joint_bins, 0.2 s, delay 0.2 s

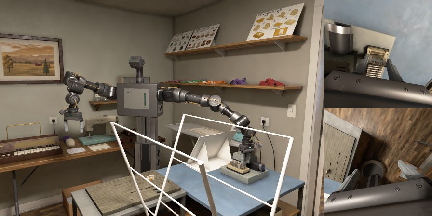R joints 112 27 -118 88 -73 20 150, 580 -255 1146, 0 0 -100, 0 -100 0, 110. L joints 65 81 -121 38 -43 41 -62, 233 845 927, 6 -5 -100, 79 -61 7, 49. Torso joints 874. Base. Camera 1836 760 1502, -94 -30 -14, -30 95 0

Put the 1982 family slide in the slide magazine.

128 128 128 128 128 128 128 255 123 127 129 127 132 130 131 105 128 128 128 128
